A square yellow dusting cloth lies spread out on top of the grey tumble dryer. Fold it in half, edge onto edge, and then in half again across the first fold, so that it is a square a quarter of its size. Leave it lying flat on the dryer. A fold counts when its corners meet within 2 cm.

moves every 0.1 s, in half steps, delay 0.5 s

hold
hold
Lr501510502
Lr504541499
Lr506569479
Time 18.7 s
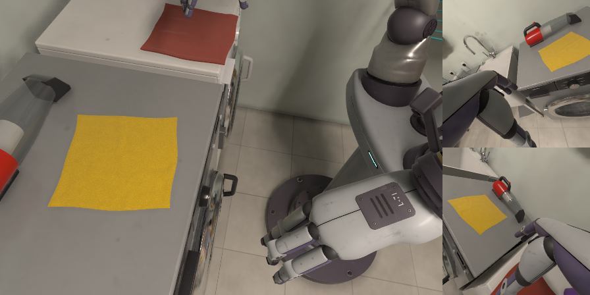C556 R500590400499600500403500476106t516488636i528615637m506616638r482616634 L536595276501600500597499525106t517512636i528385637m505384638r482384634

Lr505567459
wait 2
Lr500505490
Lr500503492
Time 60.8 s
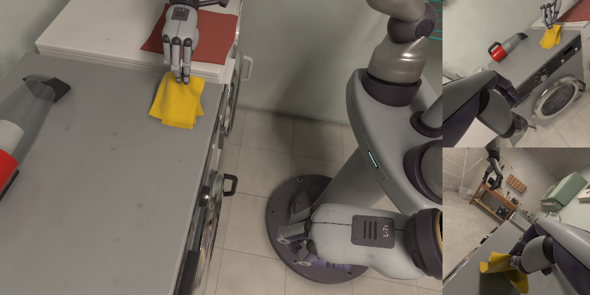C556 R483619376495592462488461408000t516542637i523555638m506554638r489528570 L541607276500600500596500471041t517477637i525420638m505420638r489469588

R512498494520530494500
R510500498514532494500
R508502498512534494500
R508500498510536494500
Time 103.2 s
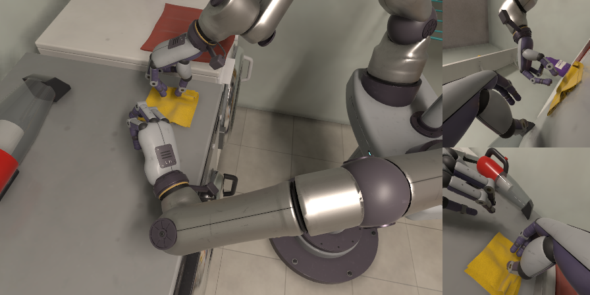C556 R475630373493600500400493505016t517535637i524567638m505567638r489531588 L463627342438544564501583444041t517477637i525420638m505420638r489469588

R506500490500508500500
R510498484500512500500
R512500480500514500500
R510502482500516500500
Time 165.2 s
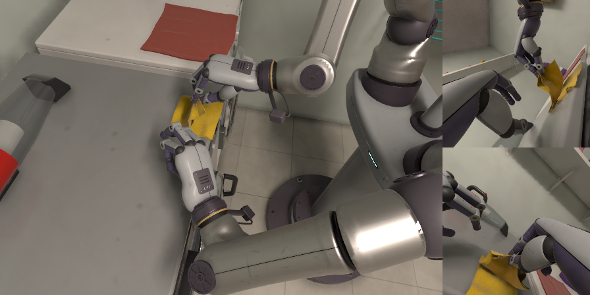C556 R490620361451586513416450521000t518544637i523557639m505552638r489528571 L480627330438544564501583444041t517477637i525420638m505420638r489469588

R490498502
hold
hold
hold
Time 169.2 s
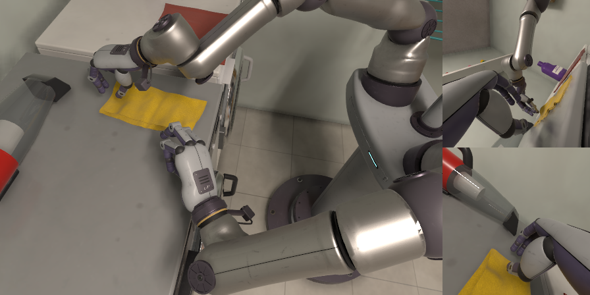C556 R439634376474596508408472527031t516528637i525575638m505575638r489531588 L480627330438544564501583444041t517477637i525420638m505420638r489469588

R524474532494492476500t501512498i500496499m500495498r500499497
R532488534494490474500t500501500i500497500m500499500r500500501
R530506532494492476500t500505499i500496499m500496499r500500499
R522522524494494480500t499495501i500501501m500501501r500501501
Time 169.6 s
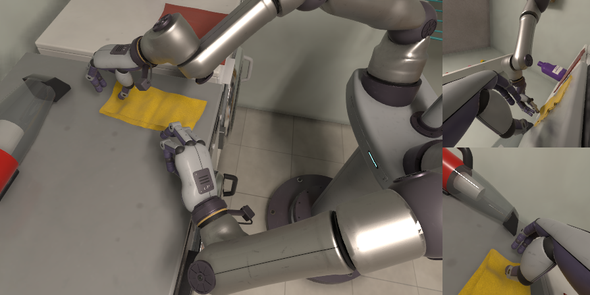C556 R439633377476597507407475526035t517526636i525578637m506577638r489531588 L480627330438544564501583444041t517477637i525420638m506420638r489469588

R512532514496496488500i500501501
R504536506r500500501
R500534500
R500528500
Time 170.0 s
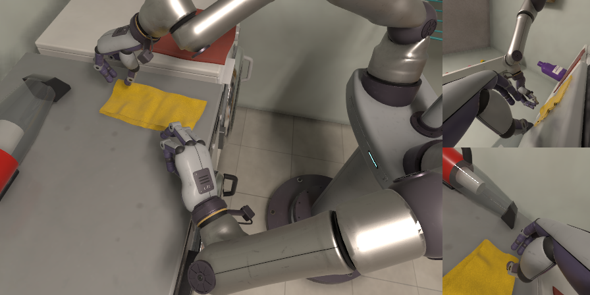C556 R445630384493600502403492521026t517532636i525574637m505573637r489530588 L480627330438544565501583444041t517477637i525420638m505420638r489469588

R500518498
R500512500
hold
R500504500
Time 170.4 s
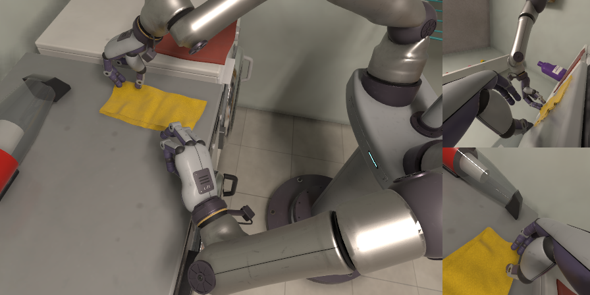C556 R447637385498600500402498520030t516528637i525575638m505574638r489531588 L480627330438544564501583444041t517477637i525420638m506420638r489469588

R500490500m500501501
R502474498t500497501i500502500m500504501
R508458494t500494500i501506499m500507500
R520454488500502498500
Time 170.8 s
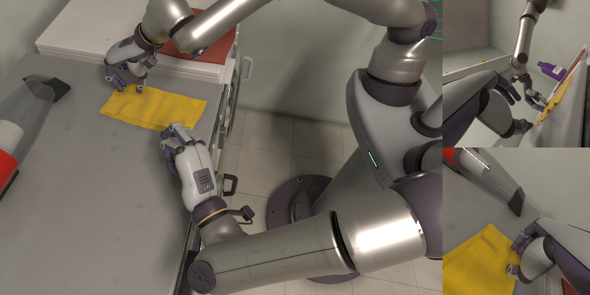C556 R447639385498600500402498520030t516528637i525575638m506574637r489531588 L480627330438544564501583444041t517477637i525420638m506420638r489469588

R540456474500504498500i500503500
R560456461500504498500
R574468453500504498500
R576486453500504496500
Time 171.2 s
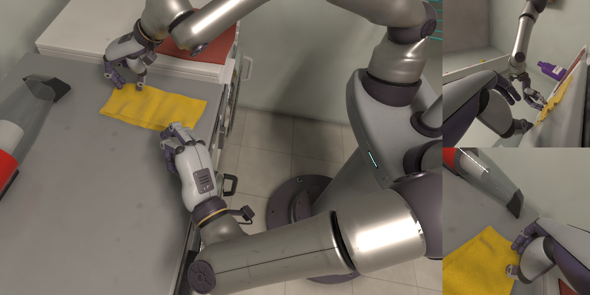C556 R447636385498600500402498520034t516526637i525576638m506577638r489531588 L480627330438544564501583444041t517477637i525420638m505420638r489469588

R574502455500504496500
R564512461500506496500
R548516470
R534514478500502498500
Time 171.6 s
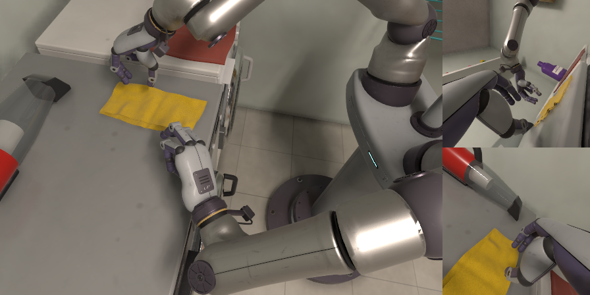C556 R457626378499600500402499522042t516522637i525581638m505581638r489531588 L480627330438544565501583444041t517477637i525420638m505420638r489469588

R518510490
hold
hold
hold
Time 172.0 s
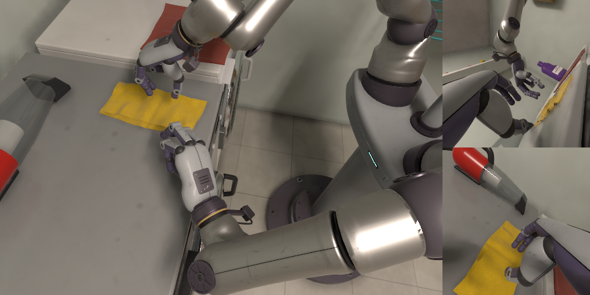C556 R472627369501600500403501526042t516522637i525581638m506581638r489531588 L480627330438544565501583444041t517477637i525420638m505420638r489469588

R484506506t500502500i500499500
R468510512500502500500t501507499i500496499m500497499r500499498
R454520516t500502500i500499500m500499500r500500499
R450524518t500506499i500497499m500497499r500500498
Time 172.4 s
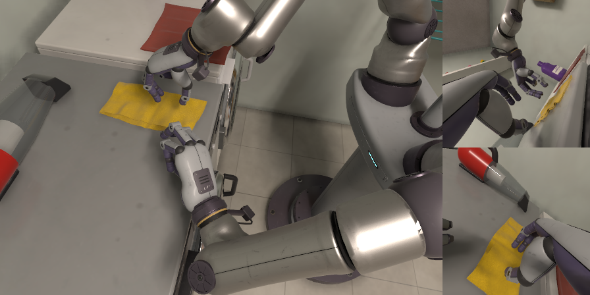C556 R475629367501600500403501526042t516522637i525581638m506581638r489531588 L480627330438544564501583444041t517477637i525420638m505420638r489469588

R460534516t500498501i500500501m500499501r500501501
R474534508
R486532504
R496524502i500501500r500500501
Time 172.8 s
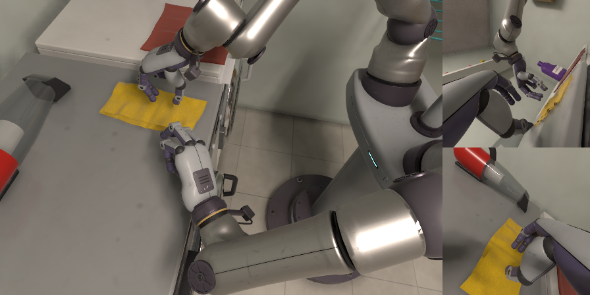C556 R471630369501600500404501527037t517526636i525578638m506580637r489530587 L480627330438544564501583444041t517477637i525420638m505420638r489469588

R500518500t500499500
R500514500
Rm500501500
R502512500
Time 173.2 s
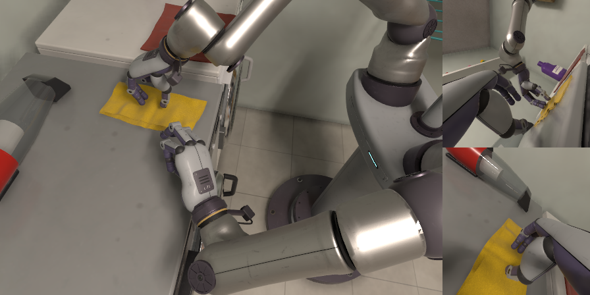C556 R463638372501600500404501527037t517525637i525578638m505579638r489531588 L480627330438544564501583444041t517477637i525420638m505420638r489469588

hold
Ri500502500
Rt500504500i500497500m500499501
Rt500506500i500495500m500496501
